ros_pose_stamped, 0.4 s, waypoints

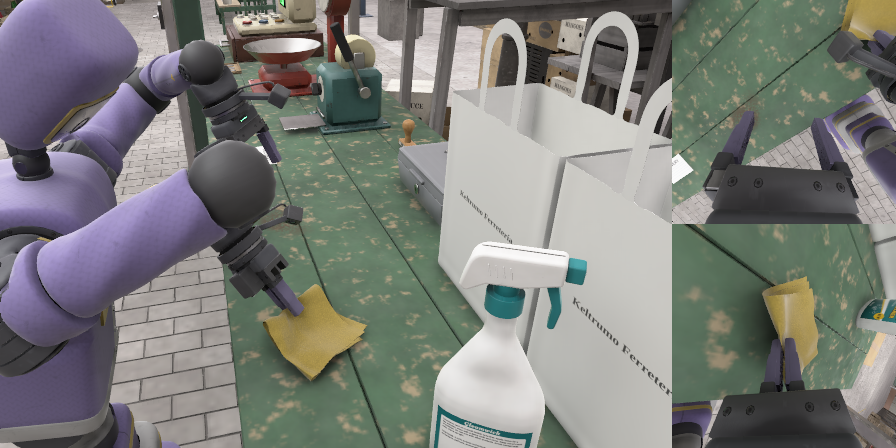R 340 -27 41, 52 -35 -78, 49 -63 61, 3. L 332 167 175, 38 -12 -92, -67 -72 -18, 66. Camera 266 -626 509, 20 85 -49, 97 -24 -2
right_pose: {position: {x: 0.3403, y: -0.0266, z: 0.0409}, orientation: {x: 0.882, y: 0.335, z: 0.190, w: 0.273}}
right_gripper: {position: 0.0030}
left_pose: {position: {x: 0.3320, y: 0.1669, z: 0.1752}, orientation: {x: -0.905, y: 0.373, z: -0.205, w: 0.017}}
left_gripper: {position: 0.0662}

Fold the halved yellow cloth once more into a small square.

right_pose: {position: {x: 0.3210, y: -0.0032, z: 0.0202}, orientation: {x: 0.852, y: 0.332, z: 0.212, w: 0.344}}
right_gripper: {position: 0.0220}
left_pose: {position: {x: 0.3319, y: 0.1669, z: 0.1752}, orientation: {x: -0.905, y: 0.373, z: -0.205, w: 0.017}}
